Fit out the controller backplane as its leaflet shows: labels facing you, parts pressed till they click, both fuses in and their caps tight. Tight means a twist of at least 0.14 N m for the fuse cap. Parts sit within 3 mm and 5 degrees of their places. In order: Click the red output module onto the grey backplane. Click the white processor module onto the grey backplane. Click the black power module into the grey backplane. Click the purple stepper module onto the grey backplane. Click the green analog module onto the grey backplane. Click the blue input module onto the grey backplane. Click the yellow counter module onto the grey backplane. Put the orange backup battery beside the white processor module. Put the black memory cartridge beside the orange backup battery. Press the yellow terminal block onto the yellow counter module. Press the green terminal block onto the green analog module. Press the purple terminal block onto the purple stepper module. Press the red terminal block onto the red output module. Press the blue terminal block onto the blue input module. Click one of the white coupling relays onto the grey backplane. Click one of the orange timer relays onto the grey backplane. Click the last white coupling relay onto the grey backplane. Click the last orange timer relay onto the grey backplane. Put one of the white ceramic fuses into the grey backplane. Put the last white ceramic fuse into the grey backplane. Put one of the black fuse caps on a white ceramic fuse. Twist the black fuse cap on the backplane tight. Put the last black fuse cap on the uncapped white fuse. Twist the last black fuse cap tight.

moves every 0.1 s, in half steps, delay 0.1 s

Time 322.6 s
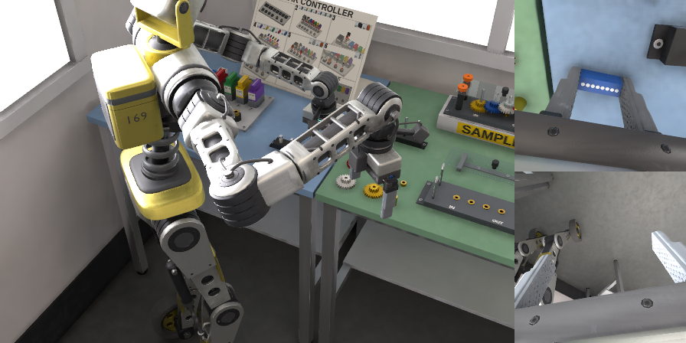C542 R545722476500600500537500407110e484685441 L536806614500600500422500563043e475739651

L481454521500488500500
L459454538500476500500
L437460559500464500500
L420462573499454501500
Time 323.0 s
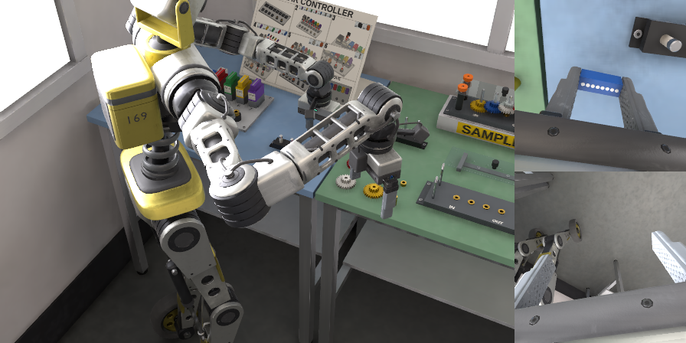C542 R545722475500600500537500407110e484685441 L531798618501600500417500555043e471736659

L412462581499448501500
L409462584500448503500
L409462584500448503500
L410462583500448503500
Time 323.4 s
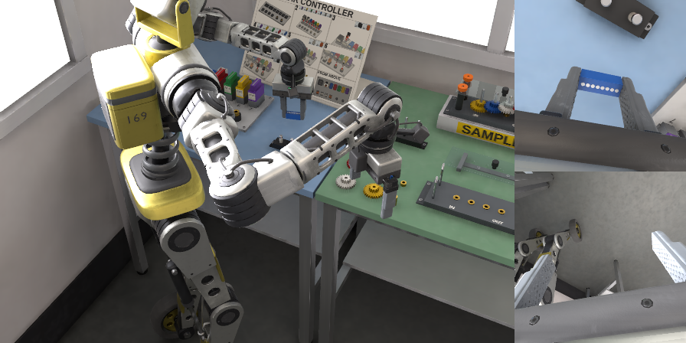C542 R545722476500600500537500407110e484685441 L513789635501600500403501523043e453733675

L410462583499446501500
L410460586500446500500
L410464586501448501500
L409470584500448503500
